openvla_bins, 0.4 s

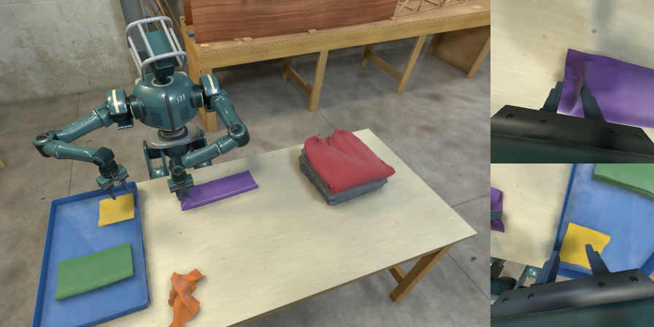R -536 125 1261, 0 71 70, -66 53 -54, 50. L -296 159 1427, 0 71 70, 93 -26 26, 36. Base. Camera 1938, 0 -71 -70

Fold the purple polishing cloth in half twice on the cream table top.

128 128 128 128 128 128 115 134 126 130 128 127 129 19 128 128 128
